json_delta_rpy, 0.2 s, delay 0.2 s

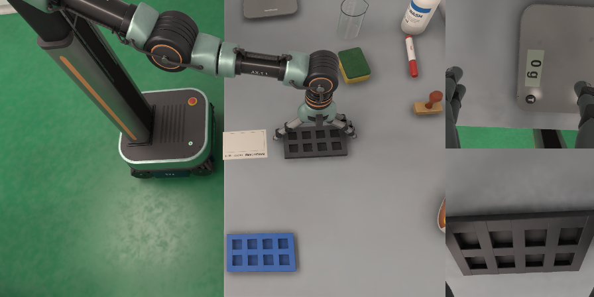R 639 -409 855, 1 -15 -99, 100 1 1, 126, tips 0 -97 130, 12 97 132, -12 97 132. L 544 237 916, 0 0 -100, 0 -100 0, 126, tips 0 75 145, 12 -74 147, -12 -74 147. Camera 522 -800 1682, -14 41 -90, 99 0 -15

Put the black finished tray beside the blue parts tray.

{"right": {"thumb": {"thumb_x": 0.0, "thumb_y": -3.9, "thumb_z": -4.0}, "index": {"index_x": 0.0, "index_y": -1.0, "index_z": 0.3}, "middle": {"middle_x": 0.0, "middle_y": -4.5, "middle_z": 2.9}}, "left": {"position": {"x": -0.3, "y": 0.3, "z": 0.1}}}
